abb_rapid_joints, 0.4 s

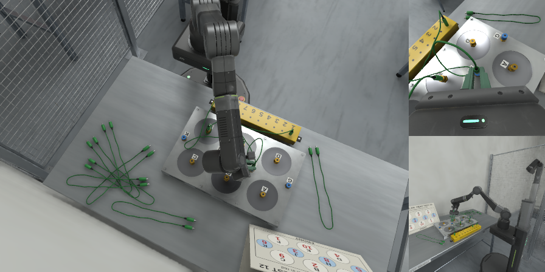R joints -34 62 50 41 78 -110, 542 433 101, -42 49 -76, 76 65 0, 12. Torso joints 489. Base. Camera 909 418 1195, -34 -17 -93, -44 90 0
MoveAbsJ [-33.5,62.2,49.9,41.3,77.5,-109.8], vmax, fine, tool0;
g_MoveTo 12.4;
Set_torso [489.2];
Set_base [0.0,0.0,0.0];

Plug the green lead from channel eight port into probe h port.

MoveAbsJ [-33.4,63.2,49.6,41.5,77.5,-110.1], vmax, fine, tool0;
g_MoveTo 0.4;
Set_base [-0.1,0.0,0.0];
